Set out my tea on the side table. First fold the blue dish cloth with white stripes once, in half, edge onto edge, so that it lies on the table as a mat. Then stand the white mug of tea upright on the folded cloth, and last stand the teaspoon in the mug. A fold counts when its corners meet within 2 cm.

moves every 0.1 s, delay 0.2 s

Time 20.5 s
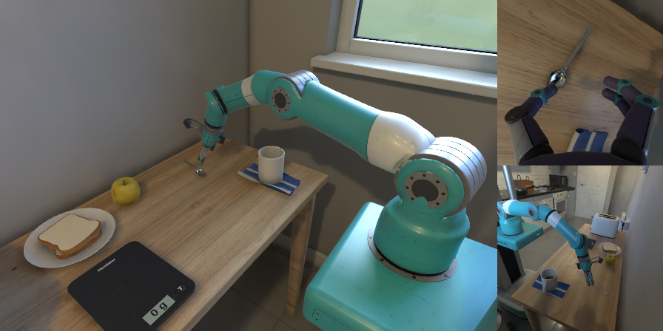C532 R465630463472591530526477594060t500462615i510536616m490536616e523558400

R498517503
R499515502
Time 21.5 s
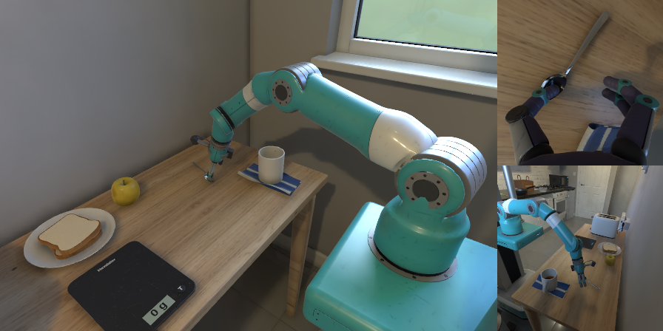C532 R473639455478593529525476594057t500465615i510536616m490536616e524551398

R522502477499500494500
R522502477498500494500t500495501
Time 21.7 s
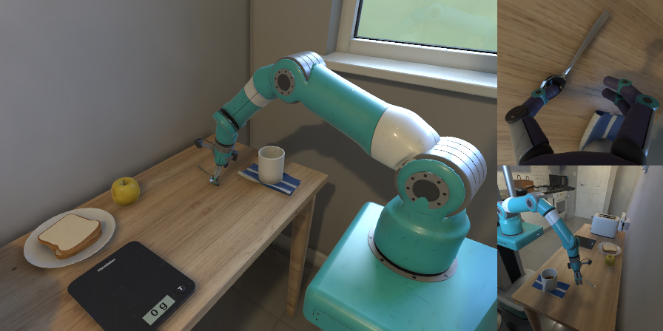C532 R478639450482594529524476594058t500464615i510536616m490536616e524546397

R522502477498500494500
R522502478499500494500t500494502
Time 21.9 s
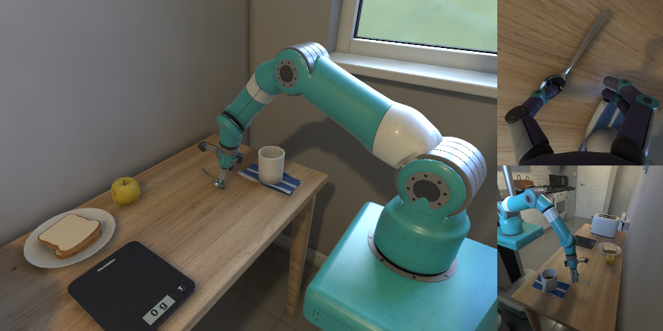C532 R481639447484595528523476594058t500464615i510536616m490536616e525542395

R521502478499500494500
R518502480499500495500
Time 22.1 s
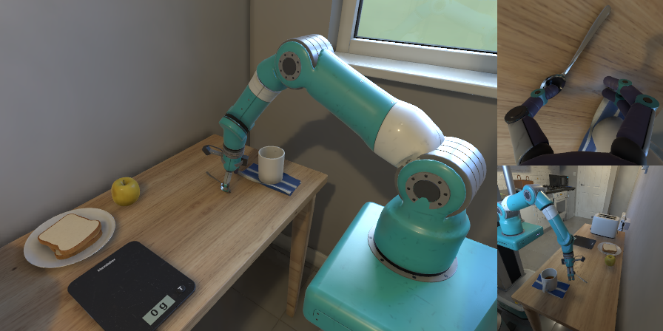C532 R487639441489596527522476595059t500463615i510536616m490536616e526538393

R512502488
R505502495500500498500
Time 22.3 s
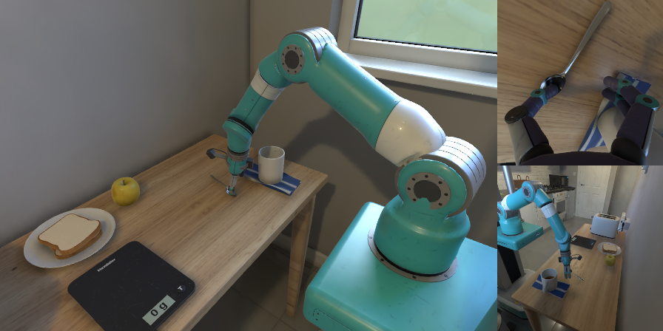C532 R490639438491596527521476595059t500463615i510536616m490536616e526535392

hold
hold
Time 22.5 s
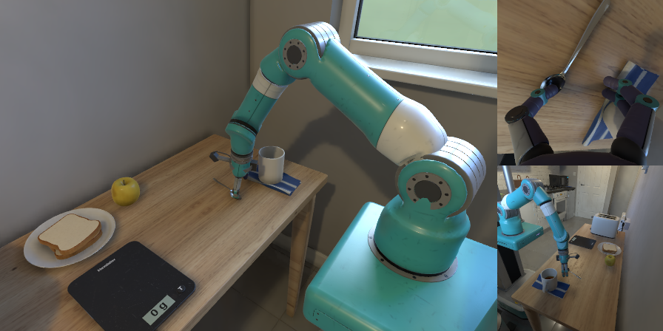C532 R494639434494596526521476595059t500463615i510536616m490536616e527533391

R501492500t500498500i500496495m500496495
R500482501500501499500t500499499i500488493m500488493
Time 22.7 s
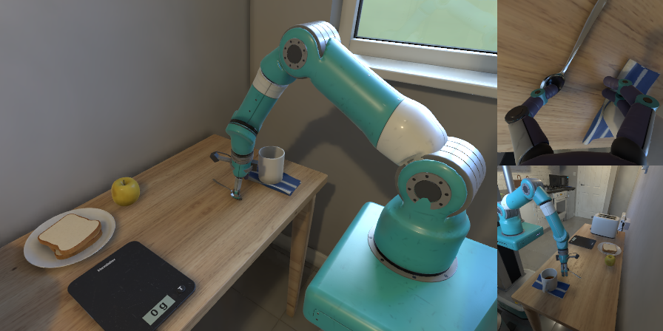C532 R494639434494596526521476595059t500463615i510536616m490536616e527533391

R494478504497509499500t500502499m500488494
R487481507494518499500i500490497m500490497
